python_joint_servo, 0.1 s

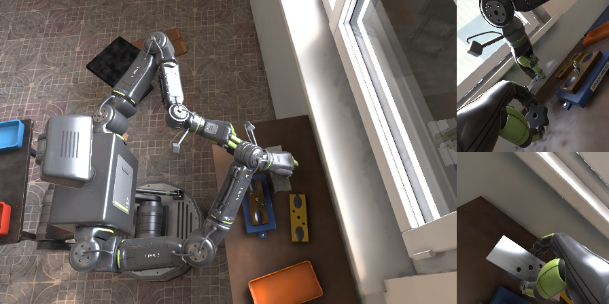R joints 91 1 -65 65 51 -89 49, 605 54 105, -2 1 -100, 99 13 -2, 48, tips 15 16 124, 24 78 125, 7 79 125, -10 42 57, -22 42 51. L joints 104 62 -96 141 36 -64 73, 455 141 97, 48 -8 -87, -81 34 -48, 36, tips 15 -21 124, 24 -75 126, 6 -69 126, -10 -43 56, -22 -42 51. Torso joints 225. Base. Camera 504 -333 1158, -6 40 -92, 100 -2 -7
right.servo_j([1.582, 0.021, -1.141, 1.128, 0.898, -1.554, 0.858])
right.gripper.move(0.048)
right.move_thumb(0.015, 0.016, 0.124)
right.move_index(0.024, 0.078, 0.125)
right.move_middle(0.007, 0.079, 0.125)
right.move_ring(-0.010, 0.042, 0.057)
right.move_little(-0.022, 0.042, 0.051)
left.servo_j([1.822, 1.075, -1.680, 2.461, 0.622, -1.116, 1.272])
left.gripper.move(0.036)
left.move_thumb(0.015, -0.021, 0.124)
left.move_index(0.024, -0.075, 0.126)
left.move_middle(0.006, -0.069, 0.126)
left.move_ring(-0.010, -0.043, 0.056)
left.move_little(-0.022, -0.042, 0.051)
torso.move(0.225)
base.move(0.000, 0.000, 0.000)

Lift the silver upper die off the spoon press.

right.servo_j([1.612, -0.073, -1.274, 0.933, 0.955, -1.394, 0.854])
right.gripper.move(0.033)
right.move_thumb(0.018, 0.053, 0.113)
right.move_index(0.022, 0.059, 0.121)
right.move_middle(0.005, 0.060, 0.119)
right.move_ring(-0.010, 0.042, 0.056)
right.move_little(-0.021, 0.041, 0.052)
left.servo_j([1.817, 1.073, -1.681, 2.463, 0.616, -1.118, 1.275])
left.gripper.move(0.020)
left.move_thumb(0.017, -0.042, 0.119)
left.move_index(0.021, -0.060, 0.123)
left.move_middle(0.007, -0.063, 0.124)
left.move_ring(-0.010, -0.044, 0.056)
torso.move(0.226)
